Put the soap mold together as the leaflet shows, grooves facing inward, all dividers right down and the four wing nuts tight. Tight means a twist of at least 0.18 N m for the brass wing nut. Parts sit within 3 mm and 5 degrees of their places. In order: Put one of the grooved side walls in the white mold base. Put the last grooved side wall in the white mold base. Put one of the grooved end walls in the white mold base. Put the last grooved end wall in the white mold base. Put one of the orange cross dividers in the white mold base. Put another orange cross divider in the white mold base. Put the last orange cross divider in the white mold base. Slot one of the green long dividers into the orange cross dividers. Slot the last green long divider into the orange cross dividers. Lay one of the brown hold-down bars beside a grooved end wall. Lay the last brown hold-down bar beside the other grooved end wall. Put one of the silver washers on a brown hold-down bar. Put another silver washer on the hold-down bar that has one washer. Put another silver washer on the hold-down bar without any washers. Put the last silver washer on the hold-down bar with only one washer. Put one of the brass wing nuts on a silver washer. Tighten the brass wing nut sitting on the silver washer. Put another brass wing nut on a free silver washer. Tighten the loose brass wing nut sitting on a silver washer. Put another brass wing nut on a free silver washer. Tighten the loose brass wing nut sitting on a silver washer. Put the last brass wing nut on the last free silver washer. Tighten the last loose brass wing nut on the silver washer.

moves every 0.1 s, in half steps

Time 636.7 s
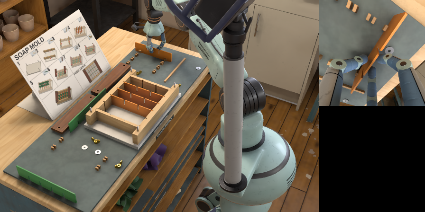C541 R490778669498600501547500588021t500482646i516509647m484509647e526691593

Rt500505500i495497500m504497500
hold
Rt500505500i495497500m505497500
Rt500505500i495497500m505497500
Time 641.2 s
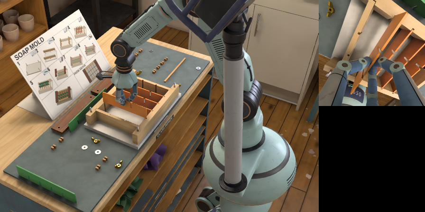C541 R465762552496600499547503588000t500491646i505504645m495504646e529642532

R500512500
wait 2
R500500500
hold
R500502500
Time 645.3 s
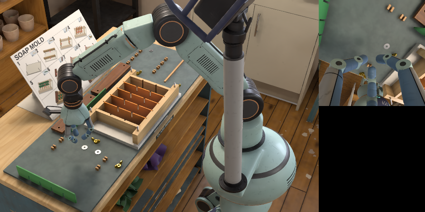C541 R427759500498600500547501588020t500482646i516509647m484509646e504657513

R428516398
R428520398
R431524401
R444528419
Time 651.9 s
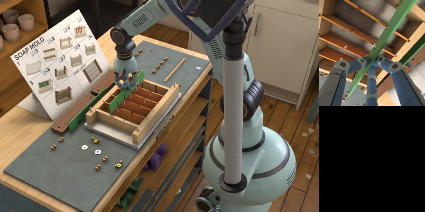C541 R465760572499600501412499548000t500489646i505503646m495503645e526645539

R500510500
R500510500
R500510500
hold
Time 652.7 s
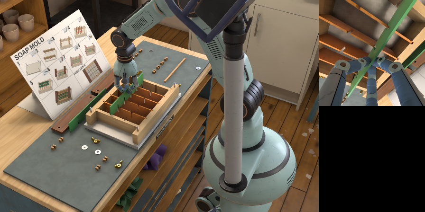C541 R465764573499600501412498547000t500489646i505503646m495503645e524646540

R500538500
R500540500
R500530500
R500516500
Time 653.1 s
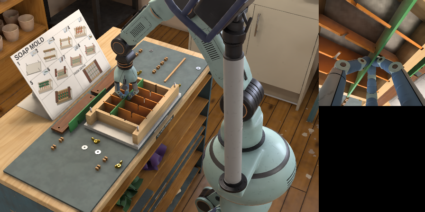C541 R465772573499600501412499547000t500489646i505503646m495503645e520649542

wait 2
R500500500
hold
Rt500518490i477487482m522488483
Rt500506497i492495495m508495495
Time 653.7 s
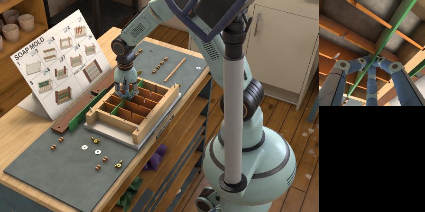C541 R465772573499600501412498547000t500489646i505503646m495503646e520649542

Rt500499500i501500500m499500500
Rt500497500i503501500m497501500
hold
hold
R500500500
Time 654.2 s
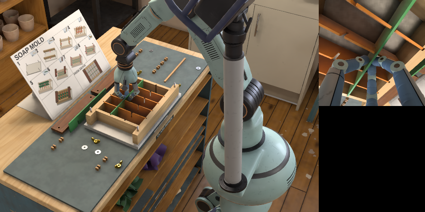C541 R465772573499600501412498547004t500485646i507504646m493504645e520649542

R500490500i501501500
R500480500m498501500
R500476500
R501478498t500501500i504502500m498502500
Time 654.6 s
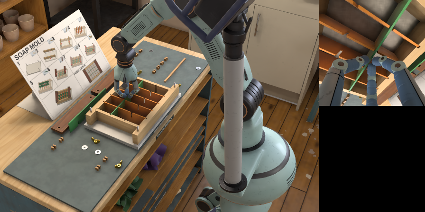C541 R465769572499600501412498547006t500485646i508505646m491505645e522648541

R500486500t500502500m497502501
R500494500
Rt500500501i502501501
hold
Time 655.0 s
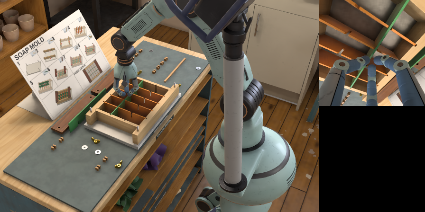C541 R465767572499600501412498547011t500486647i512507646m489506646e523647541

R498500499500498500500t500495500i505503500m495503500
R494494498500484500500i504502500
R486486497500466500500
R475484493500442500500
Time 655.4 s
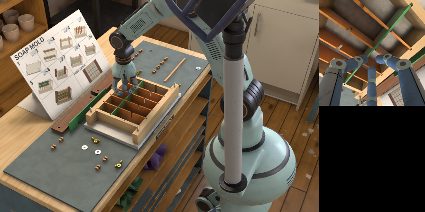C541 R463765572499600501405498531020t500482646i515509646m484509646e523647541

R465488490501422498500
R462490489501412498500
R462492489501410498500
R463494489500408500500
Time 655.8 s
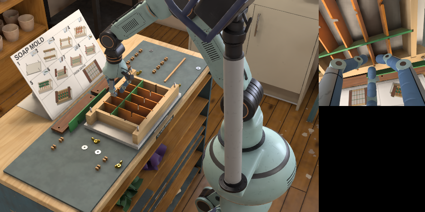C541 R455763569499600501406500465020t500482646i516509646m484509646e519649540

R463496489500408500500
R462498489500410500500
R462498489501410498500
R462498489501408498500
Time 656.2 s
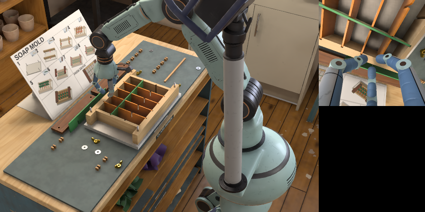C541 R447762567500600501450501413020t500482646i516509646m484509646e515652540

R462500489500408500500
R463502489500408500500
R463504489500410500500
R462504489500410500500
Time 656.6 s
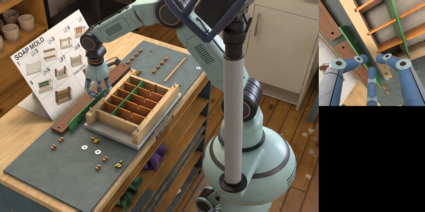C541 R439762565499600501517501401020t500482646i516509646m484509646e510655540

R462506489501408498500
R463510489501408498500
R464514487498410499500
R467518491500424500500
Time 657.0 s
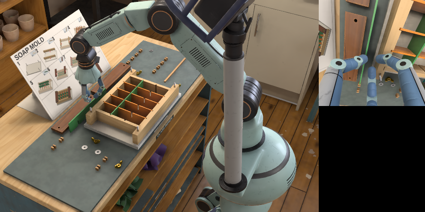C541 R430765562500600501575500434020t500482646i516509646m484509646e504661539

R475522493500440500500
R487520495500464500500
R494514498499484502500
hold
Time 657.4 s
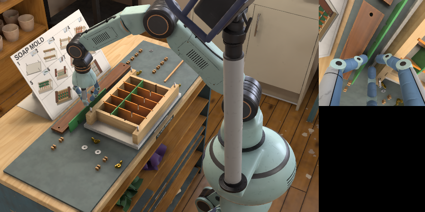C541 R428768562500600501588501453020t500482646i516509646m484509646e500664539

hold
hold
R500512500
R500526500
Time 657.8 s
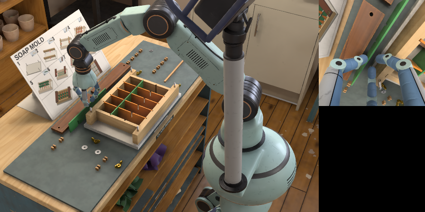C541 R428770562499600501588501453020t500482646i516509646m484509646e500665540

R500534500
R500534500
R500528500
R502520501
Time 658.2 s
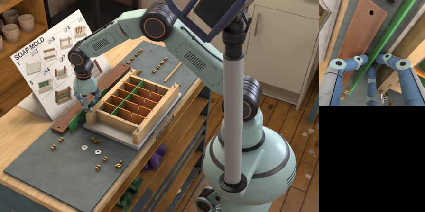C541 R427776562500600501588501453020t500482646i516509646m484509646e498668540

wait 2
R500500500
hold
Rt500504500i496498500m503498500
hold
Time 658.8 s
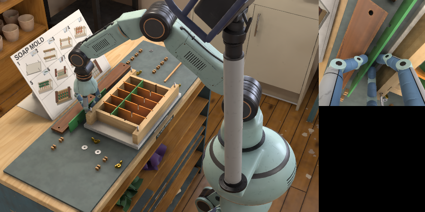C541 R428777562499600501588501453020t500482646i515509646m484509646e498668541

Rt500504500i496498500m504498500
Rt500504500i496498500m504498500
Rt500504500i496498500m504498500
Rt500504500i496497500m504498500
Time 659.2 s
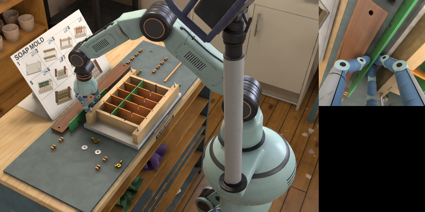C541 R428777562499600501588501453010t500487646i511506647m488507646e498668541

Rt500499500i495497500m504498500
R500492500t500499500i495497500m500499500
R500484500t500502499i498498498m501499499
R500474500t500513494i488492491m512493492
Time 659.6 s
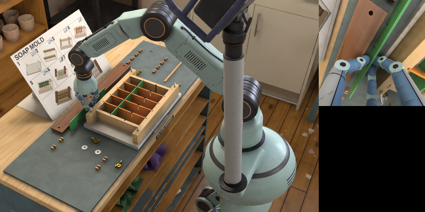C541 R428776562499600501588501453005t500487647i507505648m491506647e498667540

R500468500t500522488i478487482m523487483
R500476500t500526483i472483475m527483476
Rt500524484i473483476m526484477
R498500499
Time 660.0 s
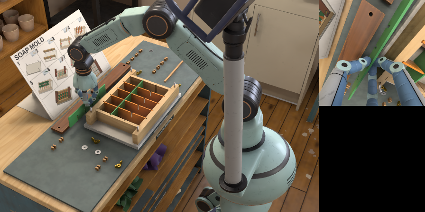C541 R428771562499600501588501453000t500490646i505504645m494505644e500665540

Ri473483476
R500496500t500523485
R502480501501502498500
R504460501500506500500
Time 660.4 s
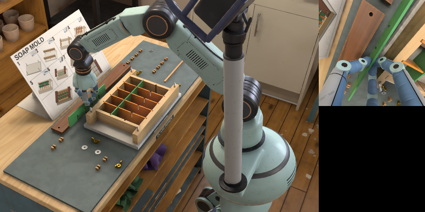C541 R428769562500600501588500452000t500491646i505504645m494505644e500665540

R511428500500520500500
R523406502498538499500
R531412502498554499500
R539430505498566499500
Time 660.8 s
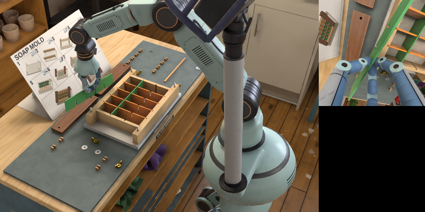C541 R432752562499600500572500431000t500491646i505504645m494505644e508656538

R541448504498572499500
R541462504498572499500
R541474504498572499500
R541480504499572497500
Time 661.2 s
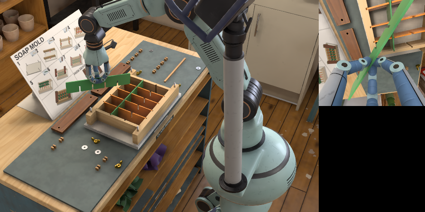C541 R440744562499600499532499405000t500491646i505504645m494505644e518649536

R541484504499572497500
R541490504499572497500
R541494504499572497500
R541496504499572497500
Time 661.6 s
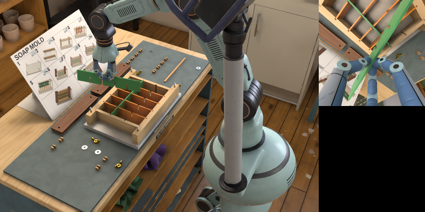C541 R451741563499600498471498404000t500491646i505504645m495505644e525644535

R541500504497572497500
R541504504496572499500
R541506504499572497500
R544508503499572497500
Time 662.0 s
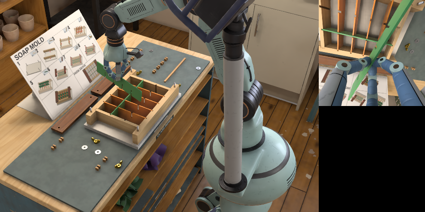C541 R460742564499600497425497434000t500491646i505504645m495505644e531641534

R541512504499572497500
R541514504498572495500
R541518504498572495500
R541522504499570497500m525484478
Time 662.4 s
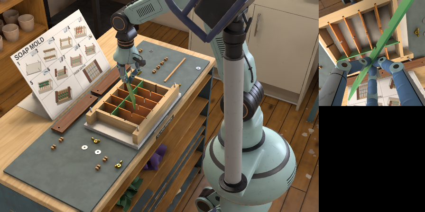C541 R469745565499600495401499483000t500491646i505504645m495505644e536639533

R541526504499570497500
R542532502498570495500
R537540503498564495500
R530544504499554497500
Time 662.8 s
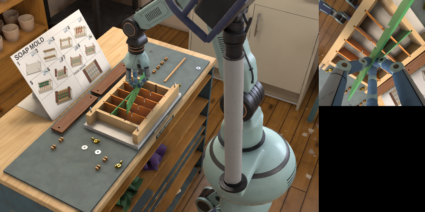C541 R478752565499600494406501534000t500491646i505504645m495505644e538638534

R520538503501534498500
R511530500501516498500
R503520499500506500500
R500510500
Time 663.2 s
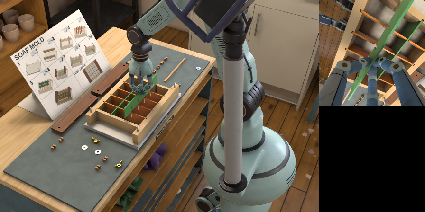C541 R480759565499600494413502549000t500491646i505504645m495505644e536639535

R500504500
hold
hold
hold
R500502500
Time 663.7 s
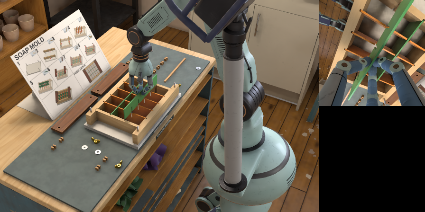C541 R480760565499600494413502549000t500491646i505504645m495505644e536639535

R498506499
R498508499
R500510500
R500510500
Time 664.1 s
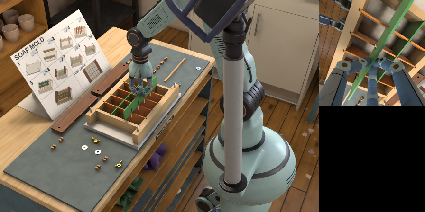C541 R480762565499600494413502549000t500491646i505504645m495505644e535640536

R500508500
R500506500
R500502500
hold
hold
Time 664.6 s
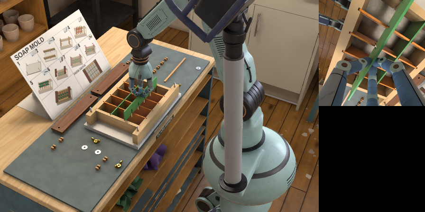C541 R480763565499600494413502549000t500491646i505504645m495505644e534640536

R500514500
R500528500
R500538500
R500538500
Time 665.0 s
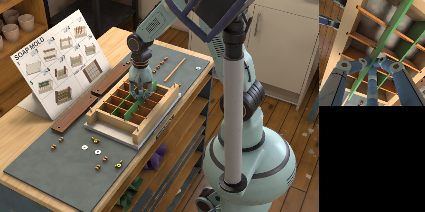C541 R480768565499600494413502549000t500491646i505504645m495505644e531642538

R500528500
R502516501
R502508501
hold
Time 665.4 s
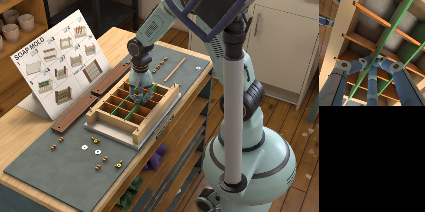C541 R480772565499600494413502549000t500491646i505504645m495505644e529643540

hold
R502502501t500512493i485491489m513491490
R502500501t500501500i499500500m500500501
Rt500498500i502501500m498501500
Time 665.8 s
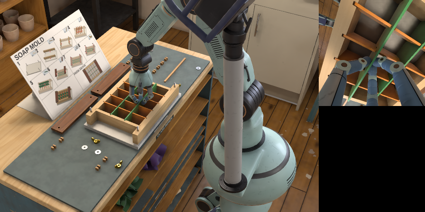C541 R480772565499600494413502549001t500489646i506505646m495505645e529643540

R500498500t500498500
R500490500t500499499
R500480500
R502476501
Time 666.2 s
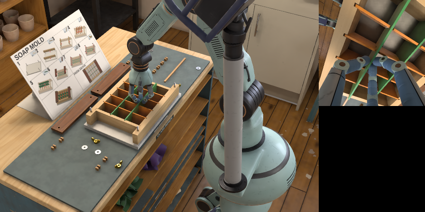C541 R480769565499600494413502549005t500487646i508506646m493506645e530643539

R500476500
R500486500i503501500m499500500
Rm497501501
Rt500499501i503501501m496501502
